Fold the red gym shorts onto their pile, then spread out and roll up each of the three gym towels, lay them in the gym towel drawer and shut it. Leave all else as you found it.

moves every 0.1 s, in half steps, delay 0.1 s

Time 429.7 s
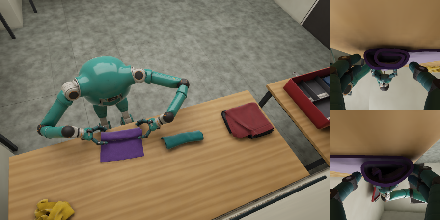C557 R426829403582554518477503597086t500448646i512551647m488551646e321839417 L483828414418555483518497402087t500553645i512449647m488448647e557795494

Re454426491
Re459422492
Re465420491
Re472420493
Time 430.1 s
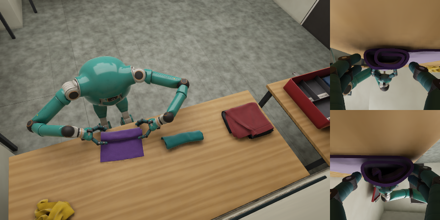C557 R426829403582554517477503597086t500448646i512551647m488551646e312824415 L483828414418555483518497402087t500553645i512449647m488448647e557795494

Re477422495
Re483424495
Re488426496
Re493436498
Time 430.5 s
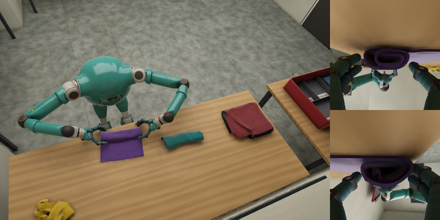C557 R426829403582554517477503597086t500448646i512551647m488551646e307807413 L483828414418555483518497402087t500553645i512449647m488448647e557795494

Re497458499
hold
hold
hold
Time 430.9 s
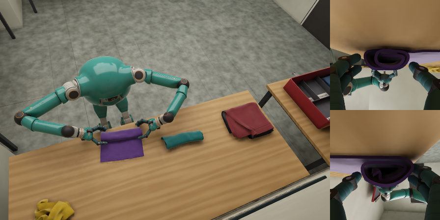C557 R426829403582554517477503597086t500448646i512551647m488551646e306798413 L483828414418555483518497402087t500553645i512449647m488448647e557795494

hold
Rt500505500i500498500m500496500 Lt500495500i500503500m500503500
R499498503t500514500i500490500m500488500 Lt500486500i500511500m500512500
Rt500513500i500489500m500487500 L499500503t500487500i500511500
Ri500489500m500488501 Li500512500m500512500e501510504
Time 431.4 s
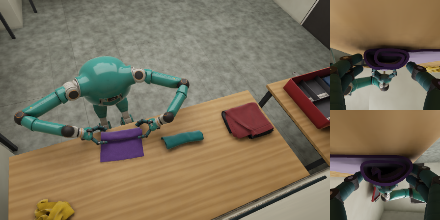C557 R426828403582554517477503597073t500455646i512546647m488544646e306797413 L483828414418555483518497402074t500545645i512454647m488454647e557795494

Ri500489500m500488500 Li500512500m500512500
R499498503t500504500i500488500m500488500 Lt500498500i500512500m500512500e499518503
Rt500511500i500488500m500488500 L500496500t500491500i500512500m500512500
Rt500512500i500487500m500488500 Lt500488500i500512500m500512500
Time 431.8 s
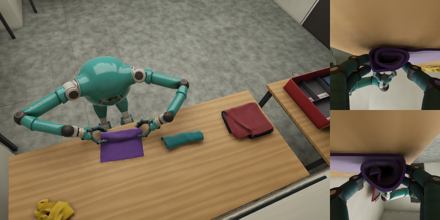C557 R426828404582554517477503597052t500462646i512533647m488530647e306797413 L482828415418555483518497402054t500539645i512468647m488468647e557797494

Rt500512500i500487500m500489500 L500502500t500488500i500512500m500511500e501512502
R498498501t500512500i500494500m500494500 L498500501t500488500i500506500m500505500e501516504
R499498503t500506500i500494500m500496500 L499500503t500496500e501512504
R499498503t500506500 L501498502t500489497i500510497m500509497e499512504
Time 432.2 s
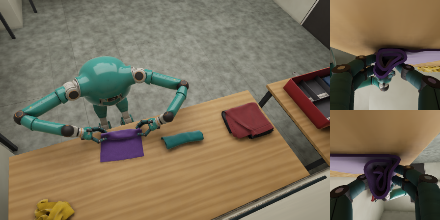C557 R426828404582554517477503597027t500477646i512522647m488520647e305797414 L482828415418555483518497402030t500525646i512478647m488478647e557799494

Rt500510496i500489497m500491497 L501498502t500479491i500519493m500519493e499510504
Rt500520492i500483494m500484494 Lt500471487i500525490m500524491e501500502
R498502501t500518492i500483494m500484494 L498502501501498502500t500479490i500519492
Rt500508497i500492497m500492498 Lt500487495i500512496m500510497
